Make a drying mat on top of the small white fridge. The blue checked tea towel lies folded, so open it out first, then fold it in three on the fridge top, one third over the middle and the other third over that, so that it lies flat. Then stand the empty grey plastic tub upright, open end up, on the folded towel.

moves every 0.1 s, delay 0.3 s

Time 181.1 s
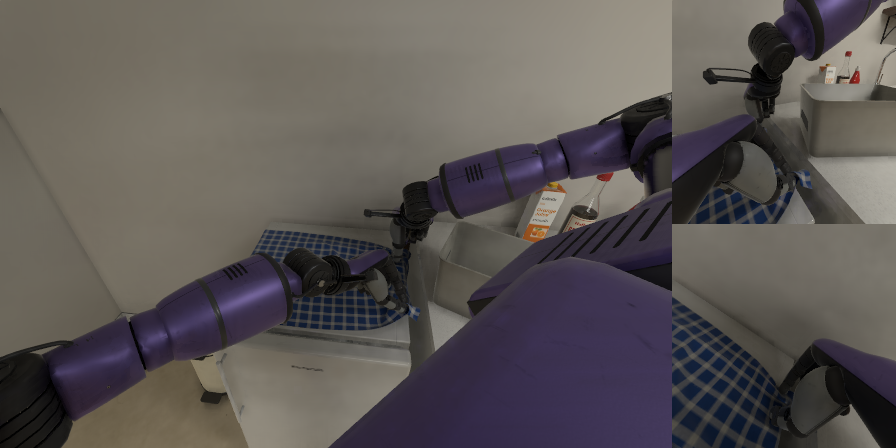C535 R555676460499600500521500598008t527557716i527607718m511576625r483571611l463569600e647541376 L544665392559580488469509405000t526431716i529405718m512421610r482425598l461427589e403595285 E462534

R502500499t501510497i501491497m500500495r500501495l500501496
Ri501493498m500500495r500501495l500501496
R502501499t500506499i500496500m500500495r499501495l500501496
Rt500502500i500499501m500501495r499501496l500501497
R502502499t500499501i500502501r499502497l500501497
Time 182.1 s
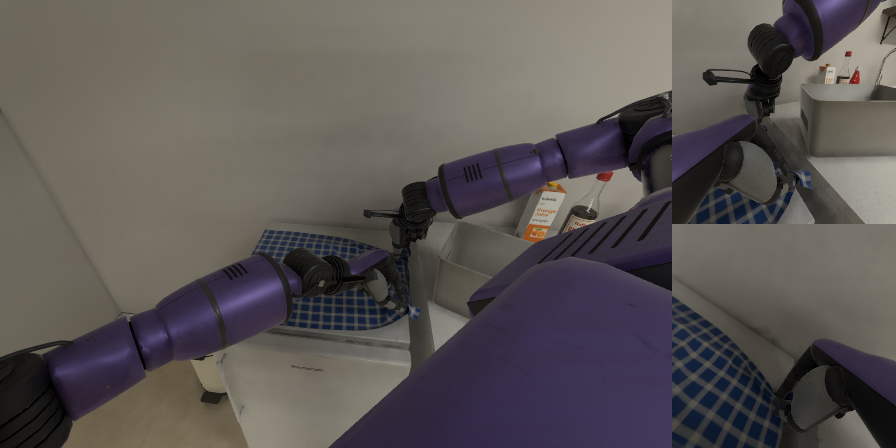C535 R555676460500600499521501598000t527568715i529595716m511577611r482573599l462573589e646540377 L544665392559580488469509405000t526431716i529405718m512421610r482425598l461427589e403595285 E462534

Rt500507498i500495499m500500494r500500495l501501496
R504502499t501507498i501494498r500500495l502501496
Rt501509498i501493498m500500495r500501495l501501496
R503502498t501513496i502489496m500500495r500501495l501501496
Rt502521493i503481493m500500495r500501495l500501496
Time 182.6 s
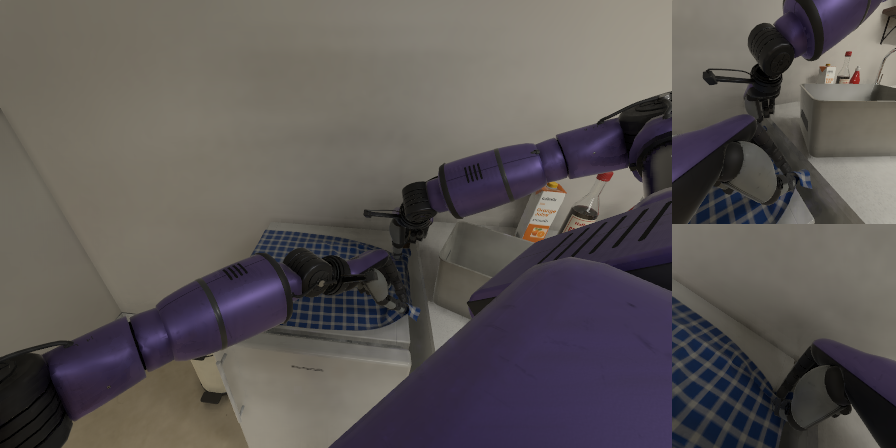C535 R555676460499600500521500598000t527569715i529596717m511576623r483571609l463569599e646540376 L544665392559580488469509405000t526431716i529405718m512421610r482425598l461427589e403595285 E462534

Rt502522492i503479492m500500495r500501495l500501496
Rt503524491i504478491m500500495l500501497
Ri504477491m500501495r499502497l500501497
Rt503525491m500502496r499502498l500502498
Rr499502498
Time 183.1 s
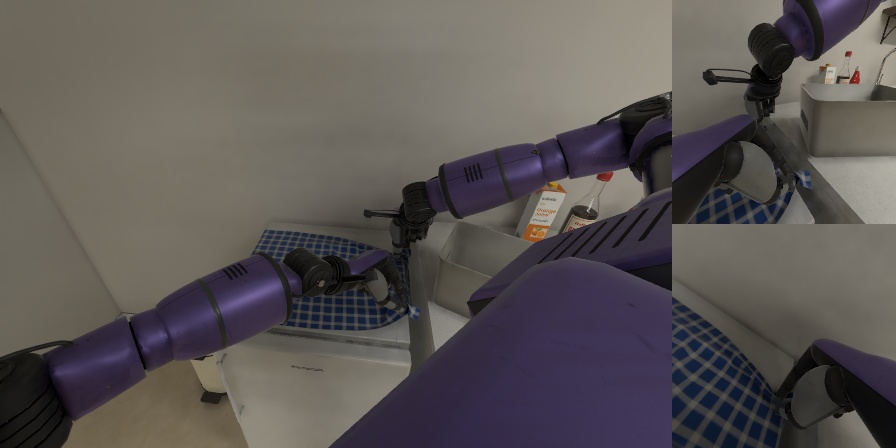C535 R555676460499600500521500598000t527570716i529595717m511577615r483572602l463571592e646540376 L544665392559580488469509405000t526431716i529405718m512421610r482425598l461427589e403595285 E462534

R503502498r500502498l500501499
Ri504476490
Rt503526490
hold
hold
hold
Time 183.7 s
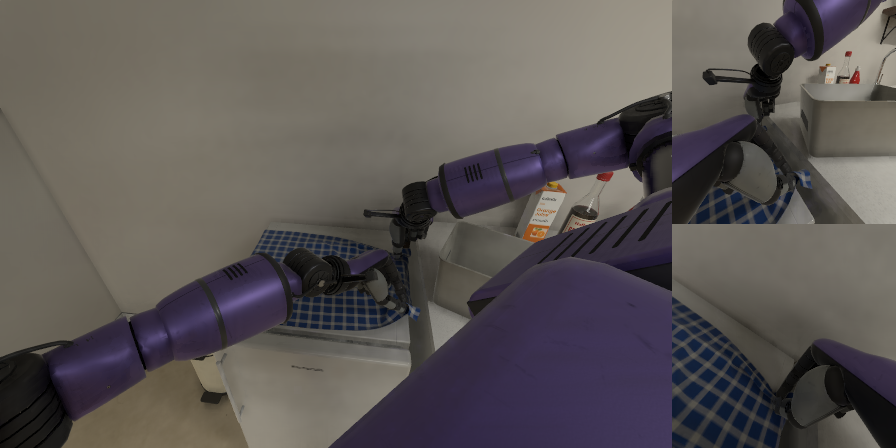C535 R555676460499600500521500598000t527571716i529595717m511579610r483575598l461574589e646540376 L544665392559580488469509405000t526431716i529405718m512421610r482425598l461427589e403595285 E462534

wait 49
R503499498
R504496498 Le504512496
R504491499 L500497499
R503486500500501499500 L499496499
R502482500 L499494500
R501481500 L498494500
R503480501 L499492500500499500500
R504480501 L500490500
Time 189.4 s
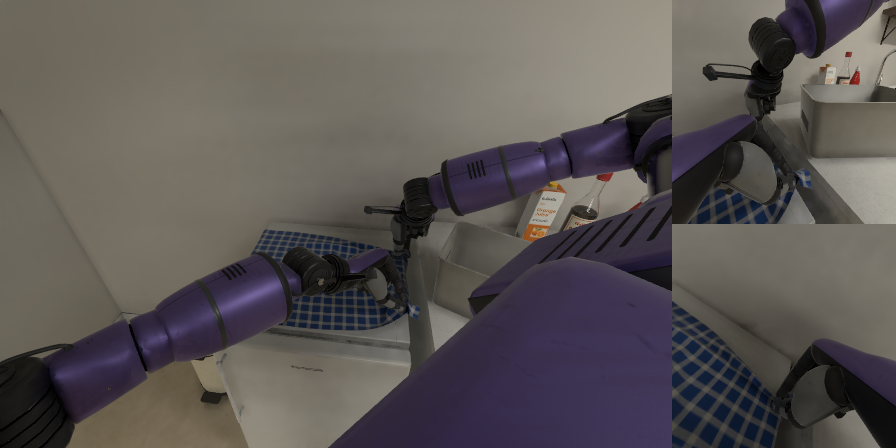C535 R555672460500600500522500598000t527571716i529595717m511579610r483575598l461574589e648541375 L544664393559580488469509405000t526431716i529405718m512421610r482425598l461427589e403597284 E462534

R503480501500499500500 L500489501
R502481502 L500487502499499499500
R502481503500499499500 L500485501
R502481503 L500483501500499499500
R502480502500499500500 L500482501500499499500
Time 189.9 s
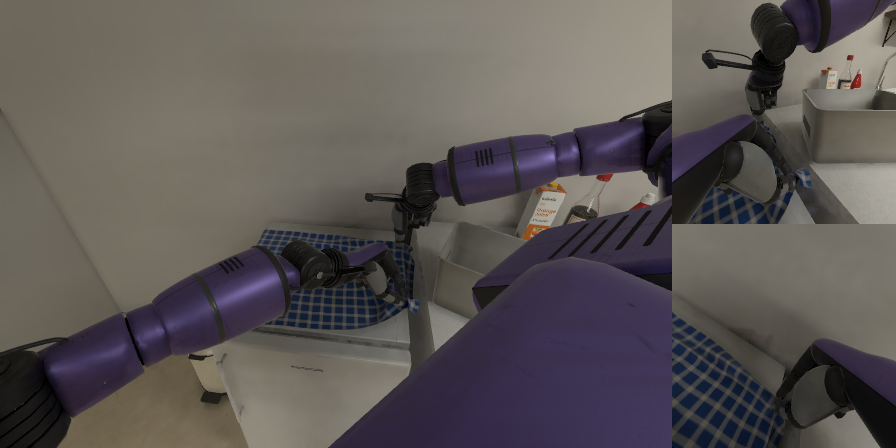C535 R555661461500600500521500598000t527571716i529595717m511579610r483575598l461574589e652542371 L543659394560579488470508405000t526431716i529405718m512421610r482425598l461427589e403594285 E462534

R503480501499499500500 L500482500500499499500
R504481501 L500483500500499499500
R503481502500499499500 L500483500500499499500
R502481501 L499483499
R502480502500499499500 L500483498500500499500
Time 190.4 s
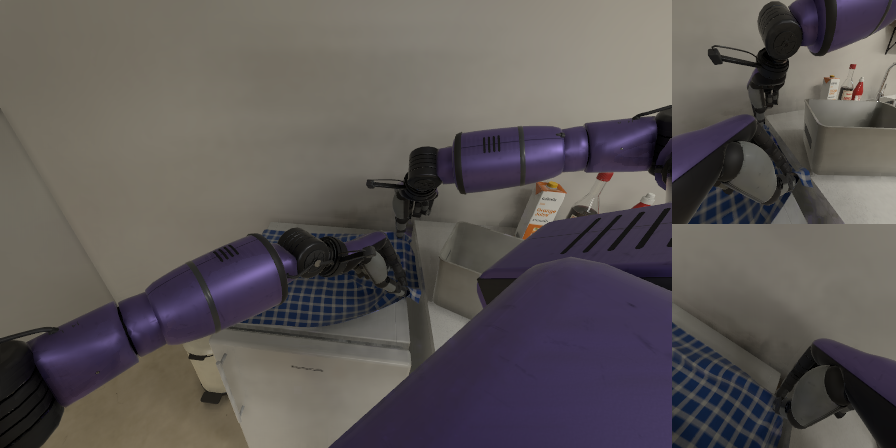C535 R555652463500600499519501598000t527571716i529595717m511579610r483575598l461574589e655542369 L543650396562578489472509404000t526431716i529405718m512421610r482425598l461427589e401590286 E462534

R502481501500499499500 L500483499500499499500
R501480502500499498500 L500483500
R501480501499499498500 L501482500
R501479501499499498500 L501482499499500500500
R501480501500499498500 L501483499499499500500
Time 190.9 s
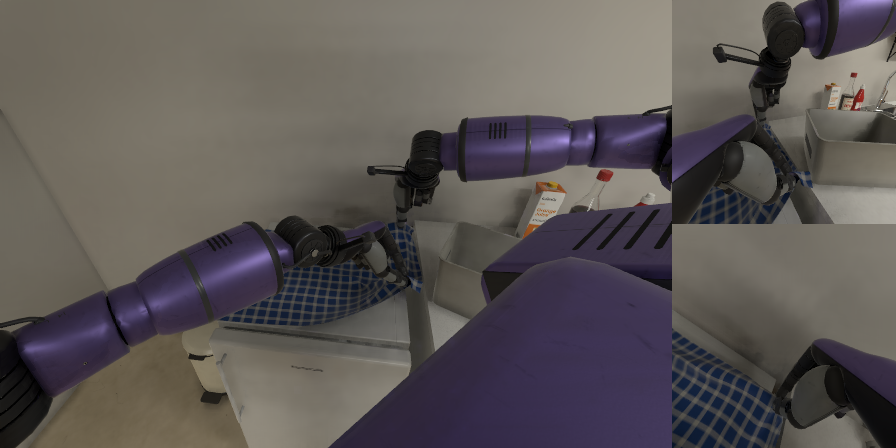C535 R555642464502600500517500599000t527571716i529595717m511579610r483575598l461574589e656541368 L542641396563577490474509404000t526431716i529405718m512421610r482425598l461427589e399586287 E462534

R500481501500499497500e478472514 L501483499
R500482500 L501484499
R500484500499500498500 L500485499
R501489500499500498500 L500488499500500499500
R502492500 L500491499
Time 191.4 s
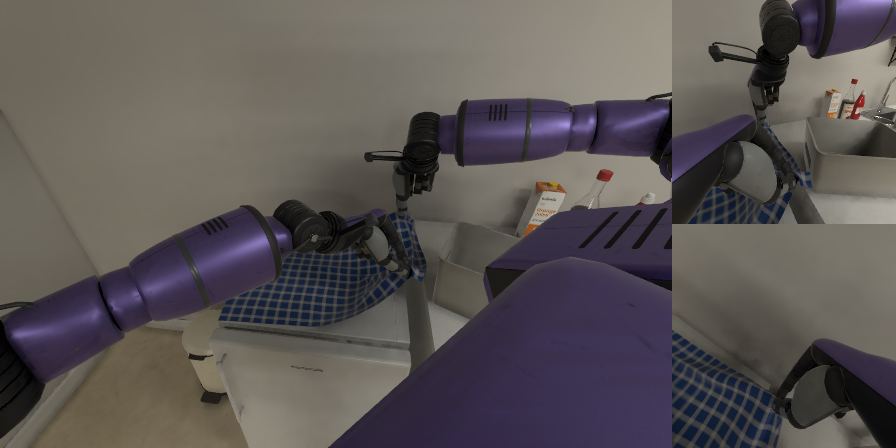C535 R554633466505600499515500599000t527571716i529595717m511579610r483575598l461574589e654536369 L543633397564577490475508404000t526431716i529405718m512421610r482425598l461427589e399581288 E462534

R502495499 L500496499500499500500
L501498498
R503498498
hold
hold
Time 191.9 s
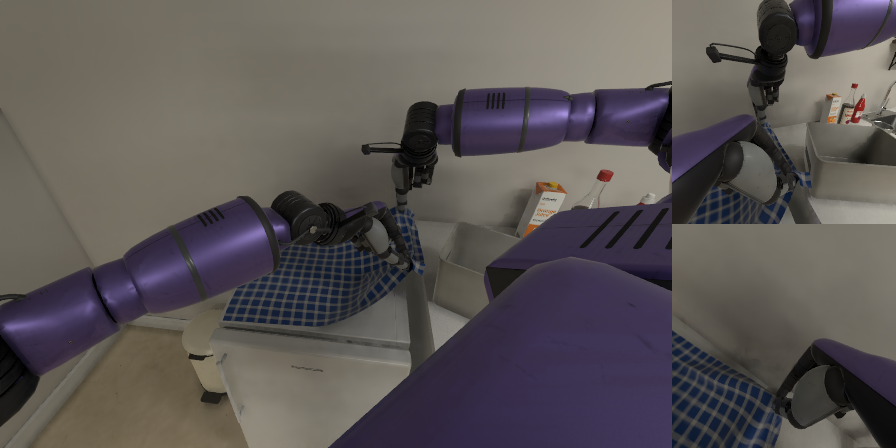C535 R554629466507600498515501599000t527571716i529595717m511579610r483575598l461574589e652533370 L542629397564576490476508403000t526431716i529405718m512421610r482425598l461427589e398579288 E462534

hold
hold
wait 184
R503495499 L501498498
R503490500501499499500 L501497497
R503485500 L501497497501500500500
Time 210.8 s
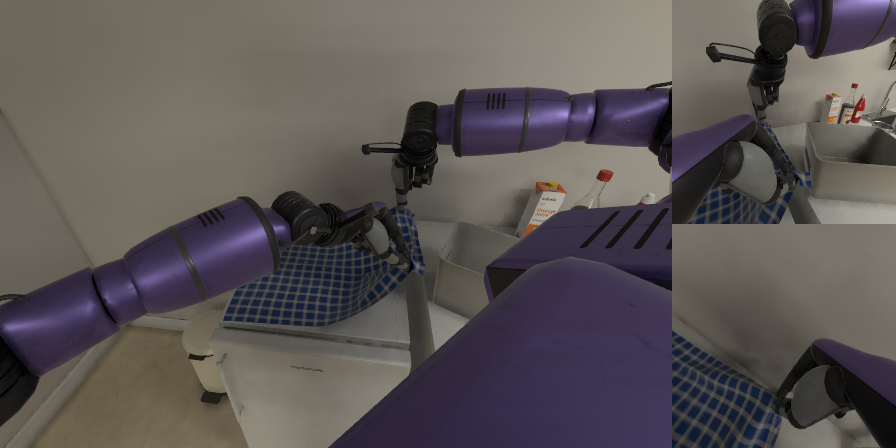C535 R554629466507600498515501599000t527571716i529595717m511579610r483575598l461574589e652533370 L543629397564576490476508403000t526431716i529405718m512421610r482425598l461427589e398579288 E462534

R502484500500498500500 L500498496
R502488500 L499499497
R501495501500499500500 L498500498500501501500
R496502501500499499500 L496502499500502503500
R492507500500499499500 L492504499500502504500
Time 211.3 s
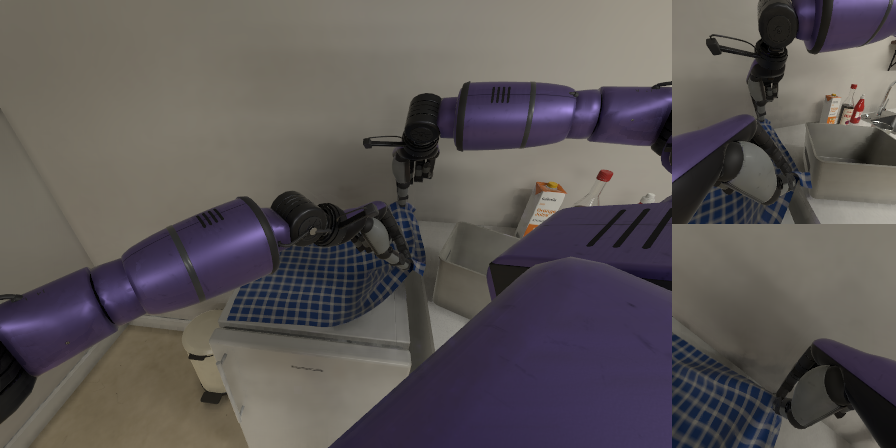C535 R554624467507600499512500599000t527571716i529595717m511579610r483575598l461574589e653533369 L542628397564576491476509403000t526431716i529405718m512421610r482425598l461427589e397579288 E462534

R487510500 L489507499501502506500
R485513500501499500500 L487509500501502507500
R483515501501498500500 L487509500501503508500
R483516501 L485510500501503509500
R482515501 L485510500501503509500
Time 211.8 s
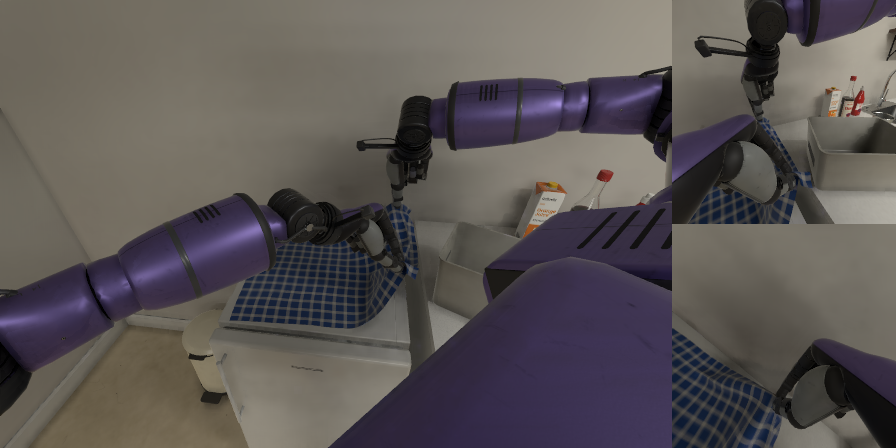C535 R549627468509600498511501599000t527571716i529595717m511579610r483575598l461574589e649528372 L538632397558581490472508404000t526431716i529405718m512421610r482425598l461427589e397577288 E462534

R482513500501499501500 L486511500501503509500
R484512500 L488510500502503508500
R486512501 L489510500502503508500
R488512501 L489509500502502508500
R487512501502499502500 L490509500502503507500
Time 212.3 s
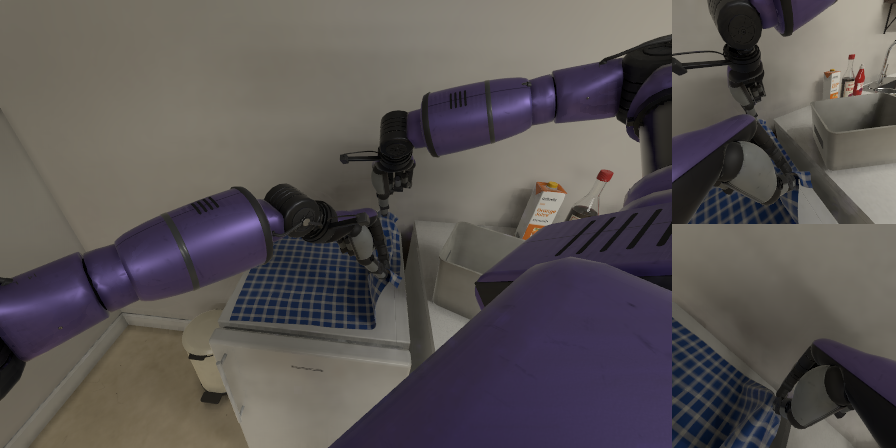C535 R539636469510599498509501600000t527571716i529595717m511579610r483575598l461574589e636521379 L529638398545589489466506406000t526431716i529405718m512421610r482425598l461427589e397573289 E462534

R488512500 L490509500502503507500
R488512500501499502500 L490511499502503508500
R487512501 L490510499502503508500
R488513501501499502500 L490510500502503507500
R488514500501499503500 L489511500502504507500
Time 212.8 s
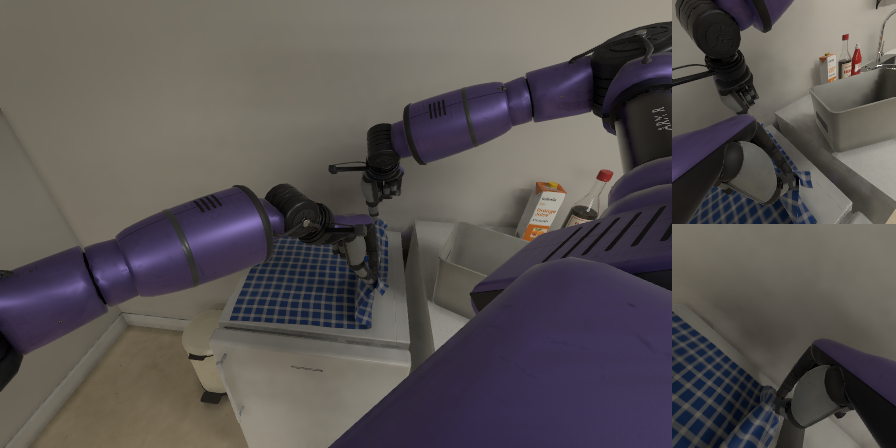C535 R531644471509600499508500600000t527571716i529595717m511579610r483575598l461574589e625518384 L521645399531595490459504409000t526431716i529405718m512421610r482425598l461427589e398569289 E462534

R490514500 L489512499502503507500
R491513500 L492512499502503507500e504510499
R490513500501500502500 L492513499503503507500e505518499
R491515499501500503500e472503512 L491515499502502506500e504524498
R492515500e468497511 L491514499502502505500
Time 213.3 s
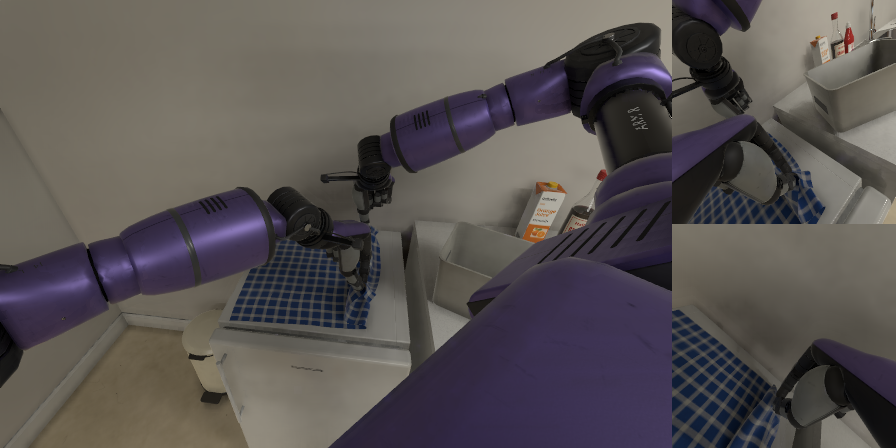C535 R524652472507600499507501600000t527571716i529595717m511579610r483575598l461574589e617519388 L515652399519598493453502412000t526431716i529405718m512421610r482425598l461427589e399568290 E462534

R493515499501500502500 L492515499502502506500
R492515499501500502500 L493515499503502506500e505512499
R493515499501500502500 L494516499503502505500e505521497
R493516500501500503500e470504510 L493518499502502505500e505526496
R493515500e467499509 L493517499502502505500
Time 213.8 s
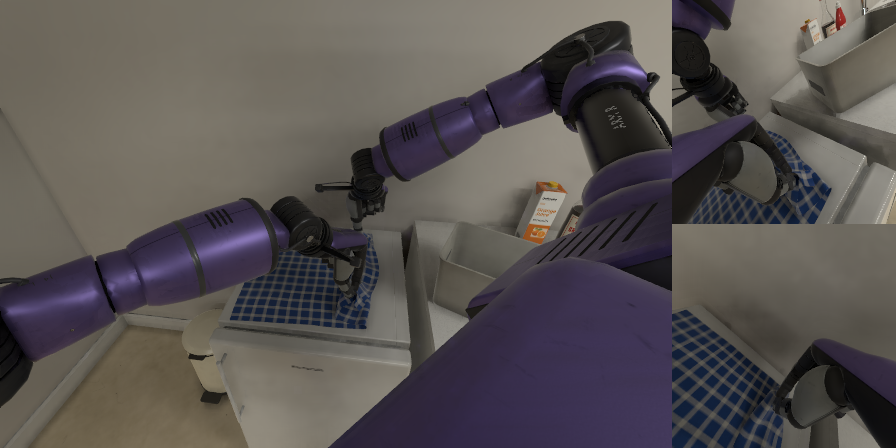C535 R519661472504600499508501600000t527571716i529595717m511579610r483575598l461574589e609520392 L510660400508600496450501414000t526431716i529405718m512421610r482425598l461427589e399574289 E462534

R495513499501500502500 L495514499502502504500
R497507500 L497508499502501503500
R500505499501500501500 L498506498
R500502499 L499503498
hold
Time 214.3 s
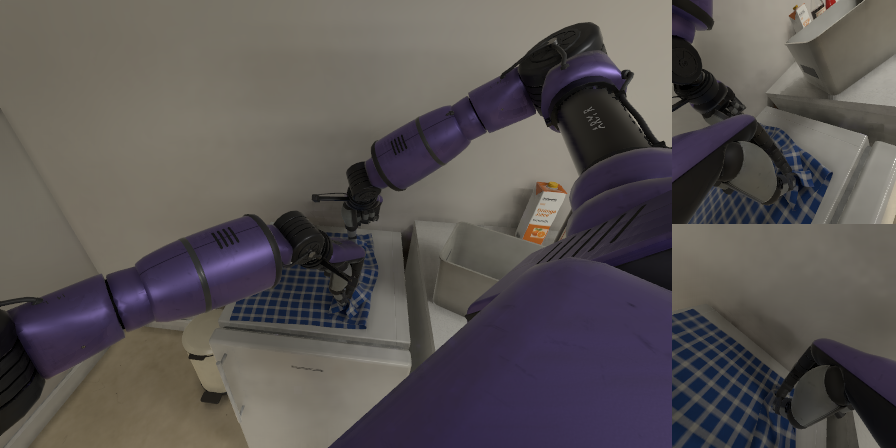C535 R515669473501600499507501600000t527571716i529595717m511579610r483575598l461574589e602520394 L506669400501600500447500415000t526431716i529405718m512421610r482425598l461427589e400580288 E462534

hold
hold
R502499499
hold
hold
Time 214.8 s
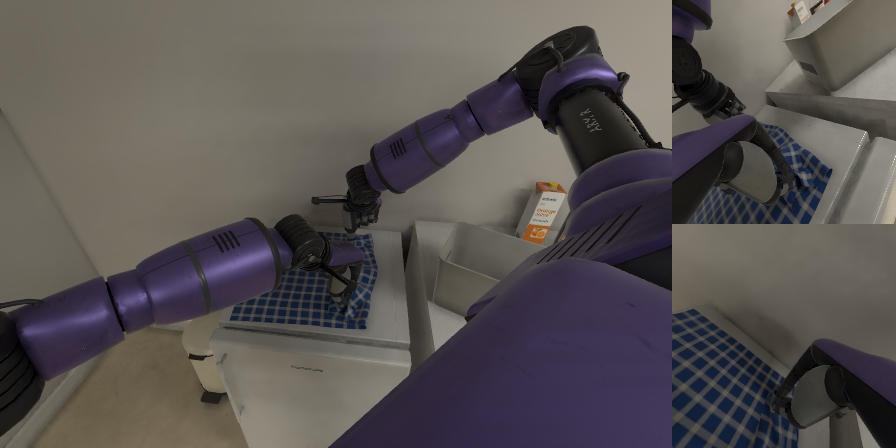C535 R514670473501600500507500600000t527571716i529595717m511579610r483575598l461574589e602521394 L505670400500600500447500415000t526431716i529405718m512421610r482425598l461427589e400580288 E462534

hold
hold
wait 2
R501501501 L500503497501499501500
R500504502500501500500t503523492i504479492 L498506494501498501500t502480493i503518493m499501503r500501503l501501502
R501504504500502500500t501515495i502486495m500499503r500499503l501499502 L497505492500497500500t501496498i501503498m499500508r500501506l502505505e497515496
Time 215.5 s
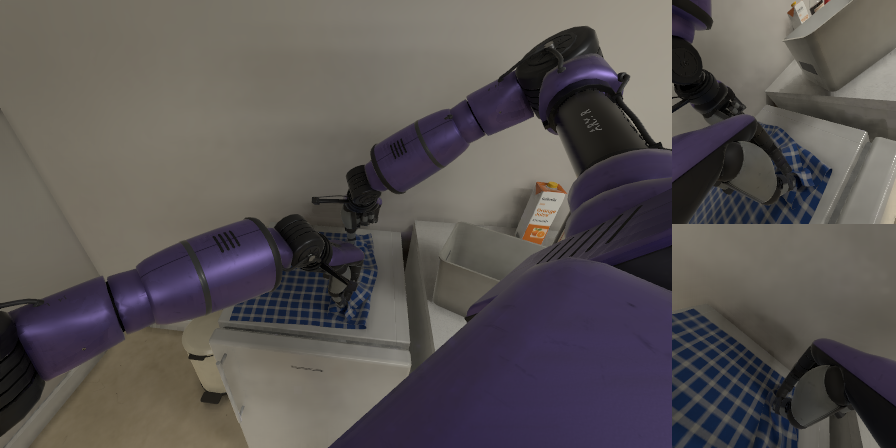C535 R514670473500600500507500600000t527571716i529595717m511579610r483575598l461574589e602521394 L505670400500600500447500415000t526431716i529405718m512421610r482425598l461427589e400580288 E462534

R501501506501502500500t500500499i500499499m500499506r500496511l502497508 L497501491500497500500t500507501i499493501m500504514r500504515l502504512e496517495
R502498508501502501500t500482501i498516501m499498516r500497510l502494511 L497499490499497500500t500518501i498483501m500501510l501502508
R503498509501502501500t500489502i499509502m499499510r500498512l501497511 L498499489499497501500t500512502i498489502l500500504
R503499509500502500500t500485502i498514502m500500504r500499508 L497500490499497501500t500512501i498488501m499500504r500500503l500500503
R502499507t500494501i499506501m500500504r500500504l500500503 L499500490499498501500t500504500i499496500m499501506r500501502
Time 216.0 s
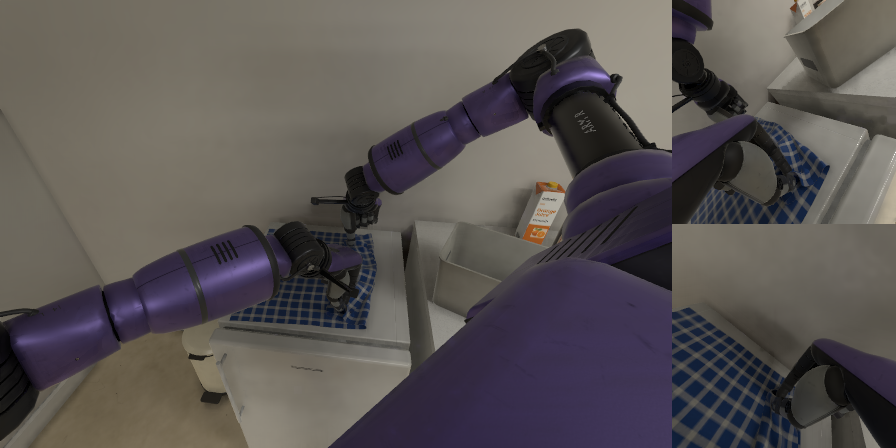C535 R514672475500600500510500600000t527569716i529596717m511577615r483572605l462571595e600522395 L504672398500600501451501413000t527434717i528401718m511425621r483428610l463432599e396584286 E462534

R501497505t500488500i499513500m500499506r500500502l500500502 L499500492499498501500t500511500i499489500m500500504l501500503e499510497
Rt500498500i499502500m500500504e481503505 L500499494t500502500i500497500m500500503l501500502
R503496500t500493500i499507500m500500502 L501499495499499500500t500508500i500491500m500500501e503510498
R503495500t500491500i500509500 L501496497t500508500i500492500
R504494498501501500500i500509500 L502495496499499501500i499493500
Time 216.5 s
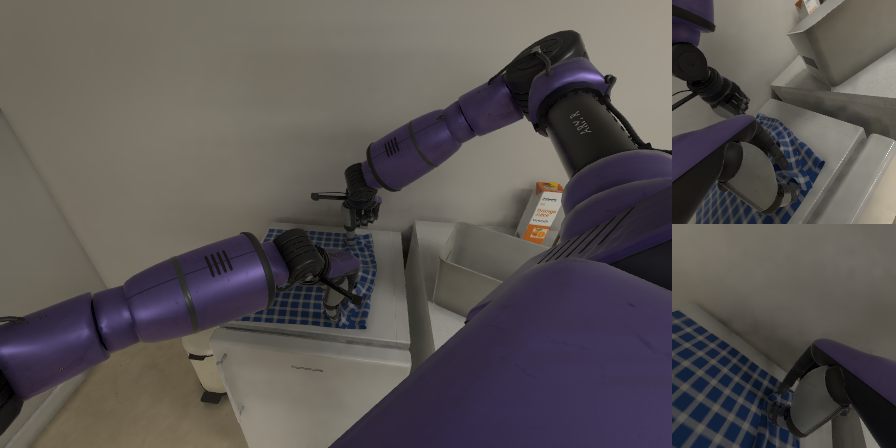C535 R515672480500600499512501599021t526548718i527615720m511576629r483571615l462568604e598522395 L502672394500600501456501410023t526453718i527384719m511424629r483430615l463432603e393585285 E462534

R504493498t500499500i500501500 L503493497t500503500i499498500
R504491498t500498500i499502500 L504491497500499500500t500502500i499498500
R504489499 L504490497500499500500
R504488499t500497500 L504490497
R506487499 L506489497
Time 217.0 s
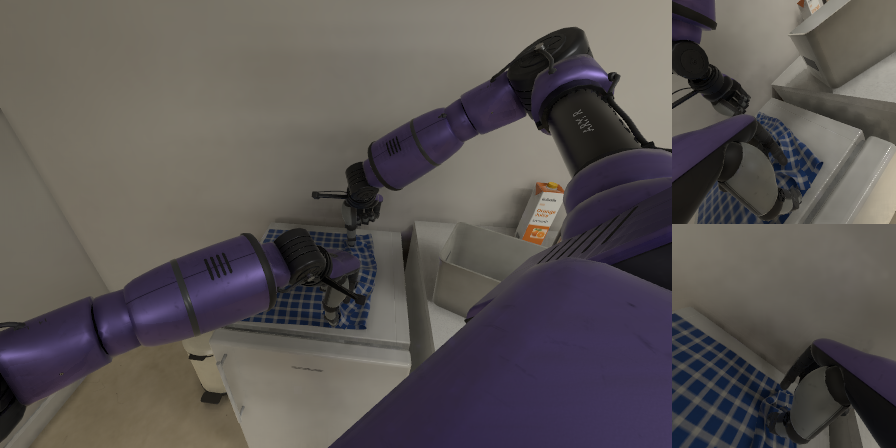C535 R516670480500600501513499599032t526541718i527623720m511576630r483571616l462568604e600521395 L503670392500600500458500409034t526461718i527376719m511424630r483430615l463432604e393585285 E462534

R507488498 L507488498
R506488498 L506487498
R504492498 L504492498
L502497498500499500500
hold
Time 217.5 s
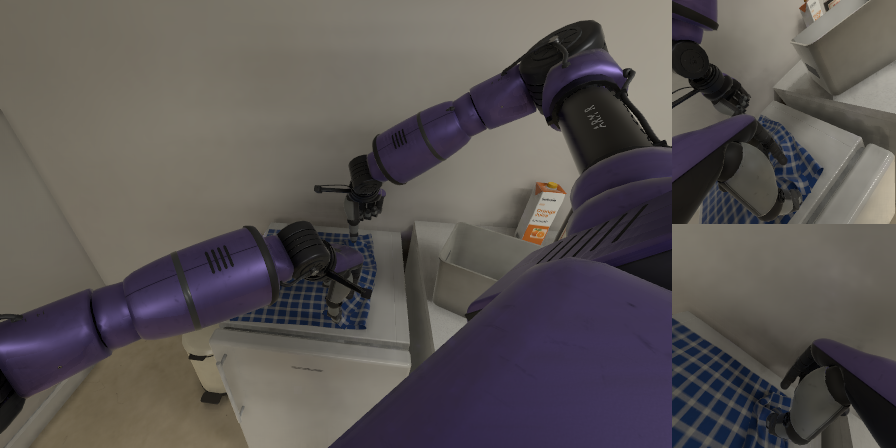C535 R518664480500600501513499599036t526538718i526625720m511576630r483571616l462568604e604518393 L505664392500600501458501409036t526462718i526374719m511424630r483430615l463432604e395582286 E462534

hold
R506500496t500497500i500503500 L502501500500502500500
R511501494 L504503500500503500500
R514503494500500500500t500496500i500504500 L504505501500503500500
R514504495499500500500t500498500i500502500 L504505502500503500500
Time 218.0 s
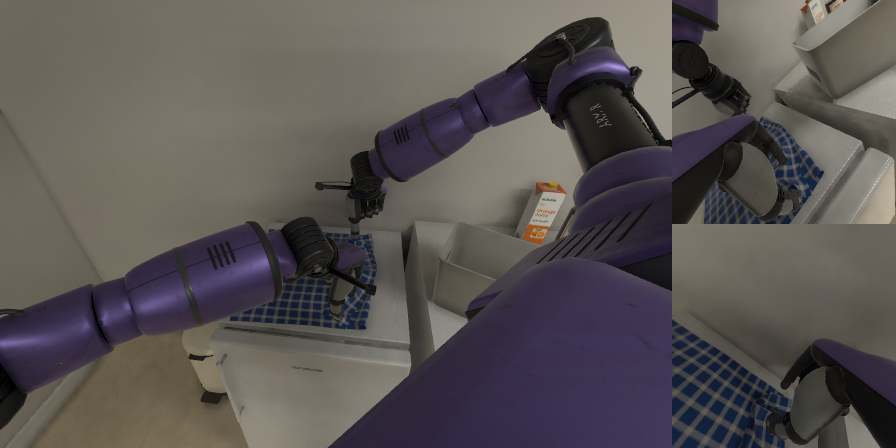C535 R518663479500600501513499599036t526538718i526625720m511576630r483571616l462568604e605518392 L506663392500600500459500409036t526462718i526374719m511424630r483430615l463432604e395582287 E462534

R513504494t500496500i500504500 L503504502500502500500
R512502494t500498500i500501500 L504504501500502499500
R513502494t500496500i500504500 L504504501501503500500
R512503494 L503504501501503500500
R508502496 L503502499
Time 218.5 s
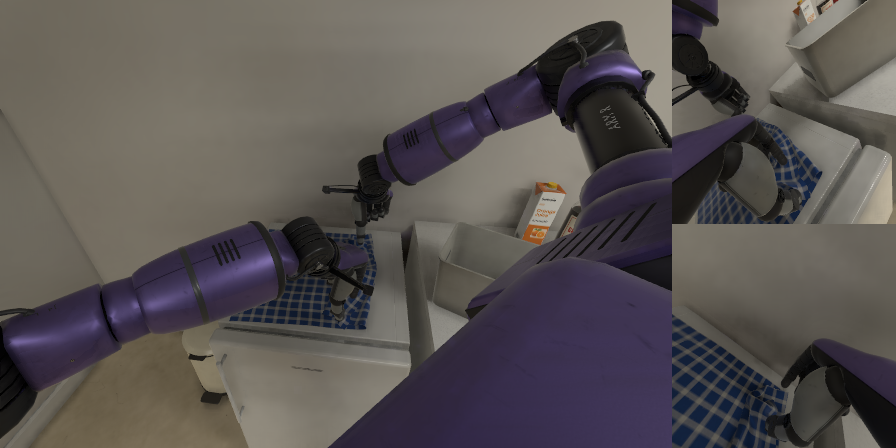C535 R524665477500600500512500599045t526533718i527631720m511576630r483571616l462568604e612519391 L508666393500600499454499411036t526462718i526374719m511424630r483430615l463432604e398583287 E462534

L501501499
hold
hold
hold
hold
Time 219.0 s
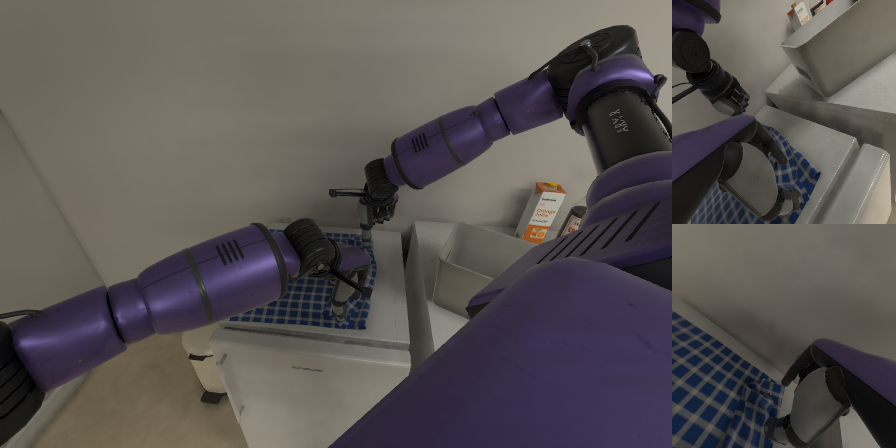C535 R528666475500600500512500599049t526530718i527634720m511576630r483571616l462568604e614520390 L509668394500600500451499413036t526462718i526374719m511424630r483430615l463432604e399583287 E462534

hold
hold
hold
hold
hold
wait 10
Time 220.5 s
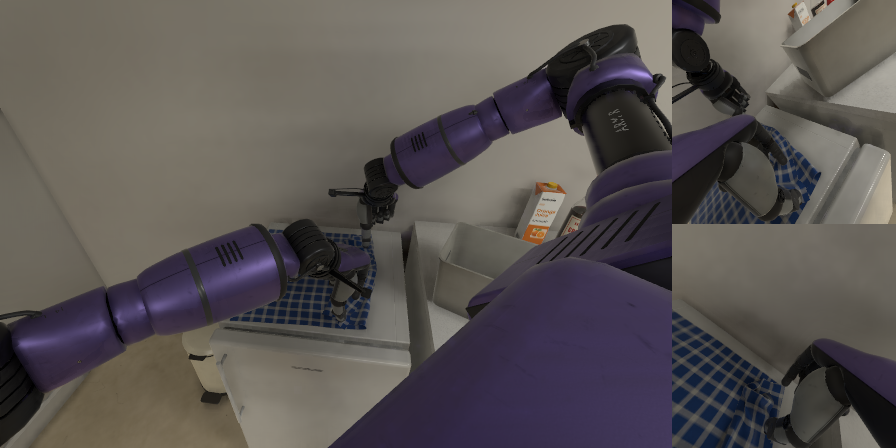C535 R528666475500600500512500599049t526530718i527634720m511576630r483571616l462568604e614520390 L509668394500600500451500413036t526462718i526374719m511424630r483430615l463432604e399583287 E462534

hold
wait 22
R499499494500496500500t500503500i500497500 L501499498
R497499489500491500500t500506500i500495500 Lt500499500i500501500
R497499488500490500500i500494500 L502499498
R497500489500492500500t500508499i500494499m500500499r500500499l501500499 L502500498
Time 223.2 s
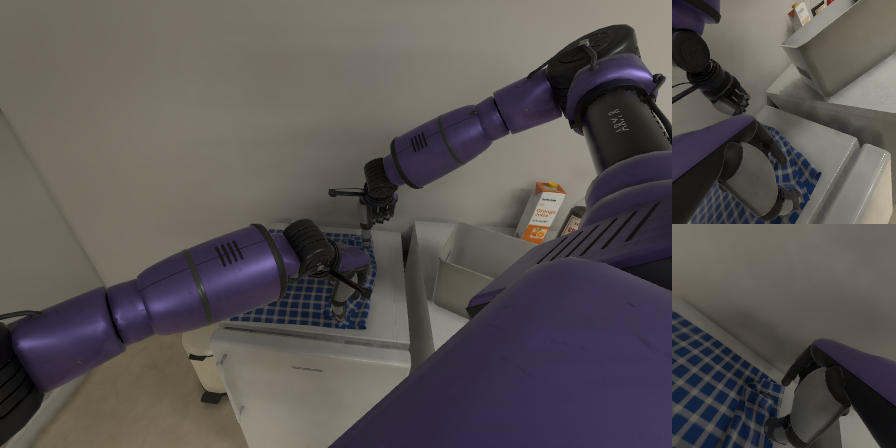C535 R528666475500600500512500599049t526530718i527634720m511576630r483571616l462568604e615520390 L509668394500600500451500413036t526462718i526374719m511424630r483430615l463432604e399583287 E462534

R498501491500493500500t500503500i500496500m499500500r499500500l501500500 L502500498
R499501493499495500500t500506499i500493499m500500499r500500498l500500499 L501501498t500499500i500501500
R501501496499497500500t501515497i501484497m500500495r500500495l500501496 L501501498e503509499
R501501497t500503500i500499500m500500501r500500501l500500501 L501501499t500498500i499500500
R501503498t500503500i500499500m500500499r500500499l501500499 L500503499500499500500i500502500
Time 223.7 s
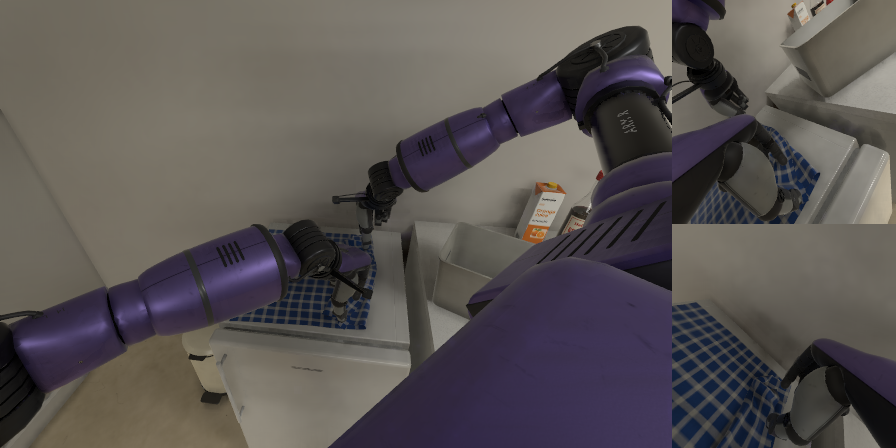C535 R525667470501600500496500600037t526538718i527626719m511576629r482570615l463568604e619521388 L509668394500600500451500413035t526461718i527375719m511424630r483430615l463432604e399584287 E462534

R501505499500500501500t500495502i499505502m500500504r500500503l500499502 L500504499i500503500
R502508499t500497501i499501501 L501505498t500499500
R503508499 L502505499
R502505499 L501504499
hold
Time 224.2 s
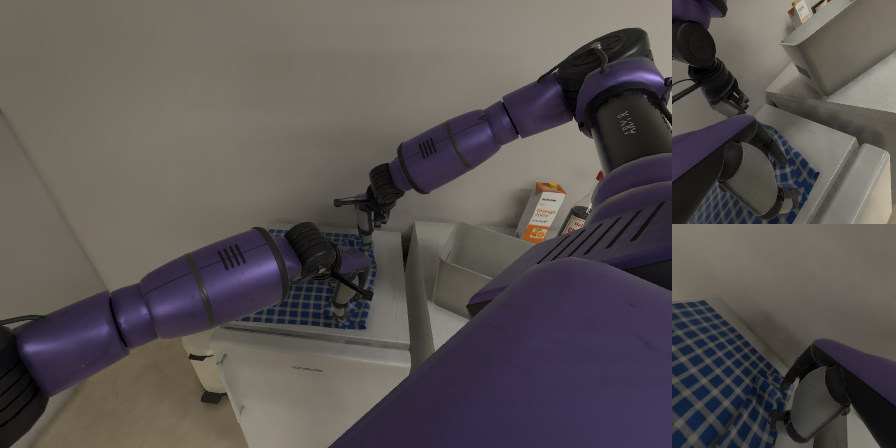C535 R525669469501600499494501600028t527544717i527622719m511576629r483570614l463568603e618522389 L509670394500600500452500412032t526459718i527377719m511424630r483430615l463432604e399586287 E462534

L500499498
hold
hold
R502501499 L501501499
R502502499 L501503499
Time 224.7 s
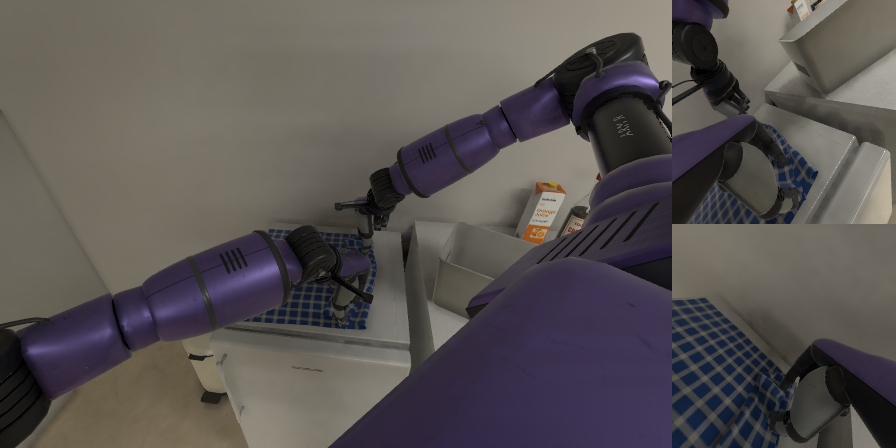C535 R525671469500600499494501600030t527543718i527622720m511576630r483570615l462568604e618523389 L510672394500600500452500412032t526459718i527377719m511424630r483430615l463432604e400586287 E462534

R501503500 L501504498
R501503500 L501503498500501500500
R501503499 L501503499
R502502499501500500500 L500503499
R502502499 L501503498
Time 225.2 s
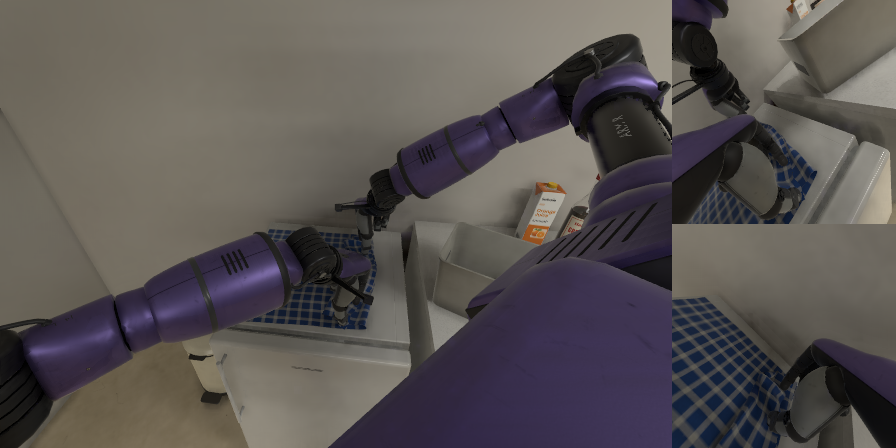C535 R525673470500600499494501600030t527543718i527622720m511576630r483570615l462568604e617524390 L510673394500600500451500413032t526459718i527377719m511424630r483430615l463432604e400587287 E462534

R501503498 L500502499
R500503499 L501502499
R501502500 L501503498
R502502499 L501503498
R502503499 L500503498
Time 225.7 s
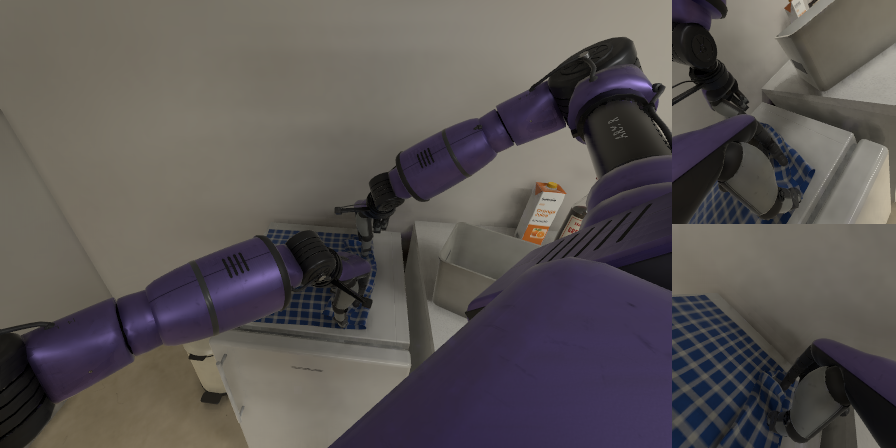C535 R525675470500600500494500600030t527543718i527622720m511576630r483570615l462568604e616525390 L510675394500600500451500413032t526459718i527377719m511424630r483430615l463432604e400588287 E462534

R500498498 L500499498
hold
hold
R502499499
hold
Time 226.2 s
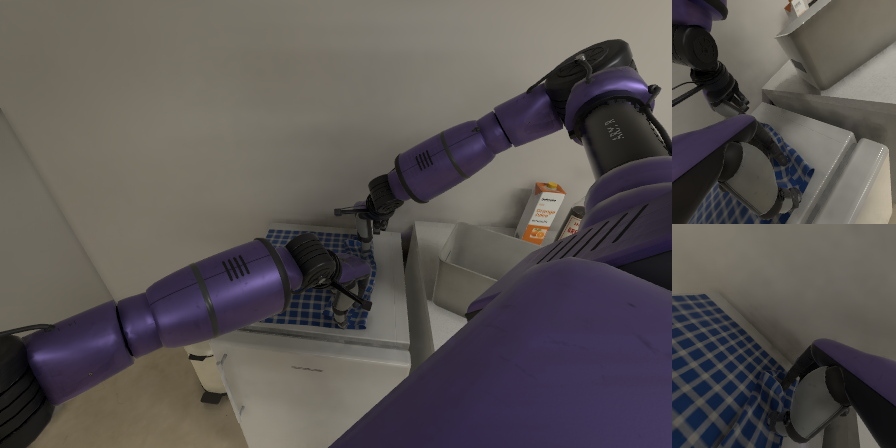C535 R525675470500600500494500600030t527543718i527622720m511576630r483570615l462568604e616525390 L510676394500600500451500413031t526458718i527377719m511424630r483430615l463432604e400588286 E462534

Li499501500
hold
R502499499
R502500499
Ri500498500 L501500499t500497499i500503499
R502500499t500501500 L501501499t501493499i501507499m500500497r500499497l500500497
Lt500490498i501510498m500501494r500500495l501499495
Ri499498499 Lt500488498i501512498m500501494r500500495
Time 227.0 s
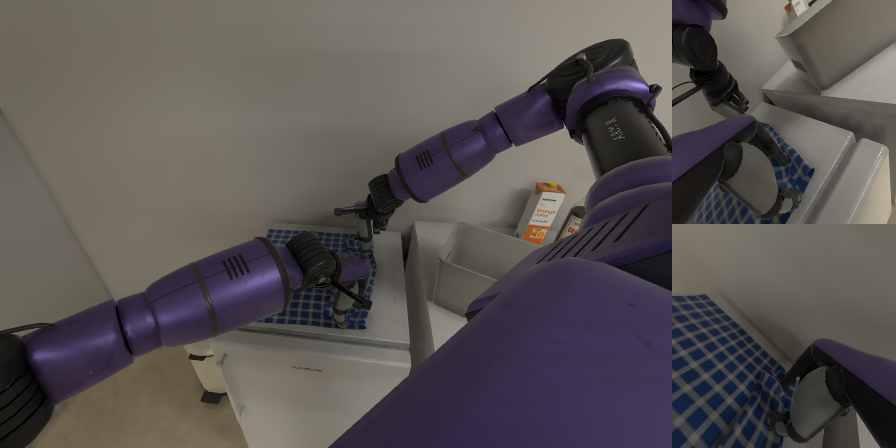C535 R525676470500600500494500600030t527543718i527622720m511576630r483570615l462568604e616525391 L510676394500600500451500413031t526458718i526377720m511424630r483430615l463432604e400588286 E462534

L500501498t500493499i500507499m500500494r500500495l501499496
R502501499 Lt500499500i500501500m500500494r500499495l501499496
R502500499t499500500 Lt500502501m500500495r500499495l501499496
Lt500503501i500498501m500500495r500499495l500499496
Lt500503501i499497501m500498497r499498496
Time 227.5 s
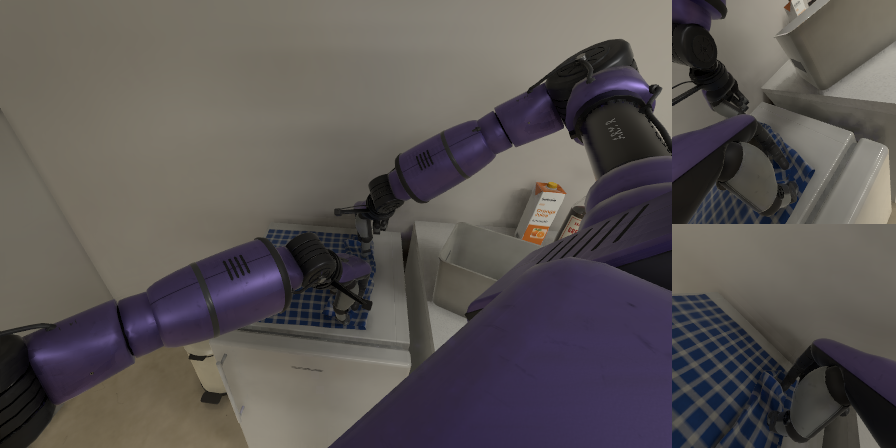C535 R525676470500600500494500600029t527543718i526620719m511576630r483570615l462568604e616525391 L510676394500600500451500413012t527445716i527389718m511425621r483430608l463430598e400588286 E462534

Lm500498500r499498499l499500500
Rt500503500i500498500m500501500 L501501499t500502501m500499503r499499502l501500502
Rt500510498i501491498m500500496r500501496l501501497 Lt500504501i499496501m500502505r500500505l501501503
Rt501517496i502484497m500499494r500500495l501501495 Lt500505501i499495501m500504508r500500507l500501503
Rt501516496i502486497m500499494r500500495l502501495 L500500498t500506501i499495501m500503507r500500507l501504506
